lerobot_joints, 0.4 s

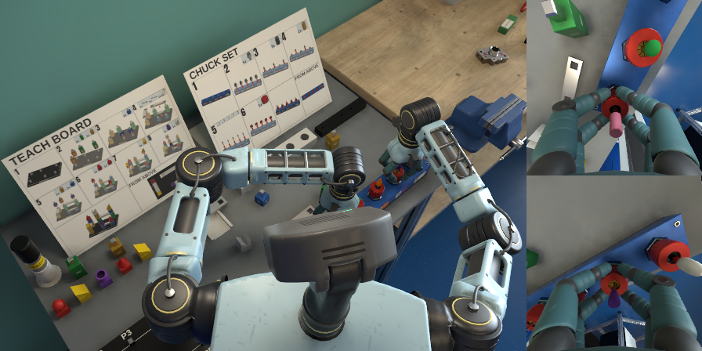R joints 64 30 -51 73 60 -105 105, 572 -219 85, 0 1 -100, 28 -96 -1, 6, tips 19 -11 129, 19 12 129, -19 14 130, -19 -13 130. L joints 88 7 -92 91 -92 88 -29, 410 -58 85, -1 0 -100, -39 -92 0, 5, tips 21 9 128, 19 -12 129, -19 -12 129, -19 14 130. Torso joints 725. Base. Camera -194 66 1119, 57 5 -82, 9 -100 0
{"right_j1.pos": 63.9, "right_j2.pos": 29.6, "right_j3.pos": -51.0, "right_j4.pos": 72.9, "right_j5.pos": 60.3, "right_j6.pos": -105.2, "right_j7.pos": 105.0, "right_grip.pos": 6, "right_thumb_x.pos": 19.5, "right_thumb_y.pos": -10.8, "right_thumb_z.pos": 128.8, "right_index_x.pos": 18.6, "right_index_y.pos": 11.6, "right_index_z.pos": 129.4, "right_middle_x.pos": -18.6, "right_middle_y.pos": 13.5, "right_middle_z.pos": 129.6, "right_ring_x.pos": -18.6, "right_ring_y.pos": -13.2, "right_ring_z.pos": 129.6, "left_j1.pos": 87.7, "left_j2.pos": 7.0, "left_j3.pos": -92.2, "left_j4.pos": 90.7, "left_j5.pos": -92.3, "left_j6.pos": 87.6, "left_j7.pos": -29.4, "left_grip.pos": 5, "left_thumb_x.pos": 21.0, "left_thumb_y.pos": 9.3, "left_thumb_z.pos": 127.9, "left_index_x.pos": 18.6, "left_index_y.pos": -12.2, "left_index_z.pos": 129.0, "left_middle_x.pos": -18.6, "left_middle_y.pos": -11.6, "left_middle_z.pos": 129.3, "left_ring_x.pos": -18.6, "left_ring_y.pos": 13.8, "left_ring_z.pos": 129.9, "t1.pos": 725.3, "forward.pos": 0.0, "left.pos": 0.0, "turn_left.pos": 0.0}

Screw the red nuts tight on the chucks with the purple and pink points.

{"right_j1.pos": 63.9, "right_j2.pos": 29.7, "right_j3.pos": -51.0, "right_j4.pos": 72.8, "right_j5.pos": 60.4, "right_j6.pos": -105.2, "right_j7.pos": 104.6, "right_grip.pos": 10, "right_thumb_x.pos": 19.6, "right_thumb_y.pos": -14.3, "right_thumb_z.pos": 129.0, "right_index_x.pos": 18.6, "right_index_y.pos": 15.3, "right_index_z.pos": 129.7, "right_middle_x.pos": -18.6, "right_middle_y.pos": 17.0, "right_middle_z.pos": 129.9, "right_ring_x.pos": -18.6, "right_ring_y.pos": -16.7, "right_ring_z.pos": 129.9, "left_j1.pos": 87.7, "left_j2.pos": 7.0, "left_j3.pos": -92.2, "left_j4.pos": 90.6, "left_j5.pos": -92.2, "left_j6.pos": 87.7, "left_j7.pos": -29.6, "left_grip.pos": 28, "left_thumb_x.pos": 20.2, "left_thumb_y.pos": 27.6, "left_thumb_z.pos": 130.4, "left_index_x.pos": 18.6, "left_index_y.pos": -26.9, "left_index_z.pos": 130.5, "left_middle_x.pos": -18.6, "left_middle_y.pos": -26.7, "left_middle_z.pos": 130.7, "left_ring_x.pos": -18.6, "left_ring_y.pos": 27.1, "left_ring_z.pos": 130.4, "t1.pos": 725.3, "forward.pos": 0.1, "left.pos": 0.0, "turn_left.pos": 0.0}
